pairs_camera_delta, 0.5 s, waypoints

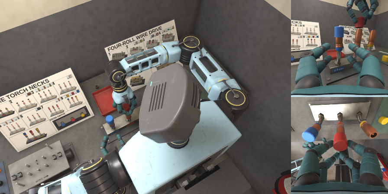R -80 56 955, 14 68 72, 89 -41 21, 27, tips 18 -19 131, 19 24 131, -19 5 131, -19 -6 131. L -153 192 1001, -11 -95 30, 99 -11 4, 42, tips 19 29 131, 19 -30 132, -19 -29 131, -19 29 131. Base. Camera 1079, -2 -50 -86

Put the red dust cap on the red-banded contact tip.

R: position x=+2 y=-1 z=+2 grip=-15 thumb thumb_x=+0 thumb_y=+10 thumb_z=-4 index index_x=+0 index_y=-17 index_z=-5 middle middle_x=+0 middle_y=-16 middle_z=-8 ring ring_x=+0 ring_y=+17 ring_z=-9 | L: grip=-1 thumb thumb_x=+0 thumb_y=+0 thumb_z=+0 index index_x=+0 index_y=+0 index_z=+0 middle middle_x=+0 middle_y=+0 middle_z=+0 ring ring_x=+0 ring_y=+0 ring_z=+0 | base forward=+0 left=+0 turn_left=+0.0
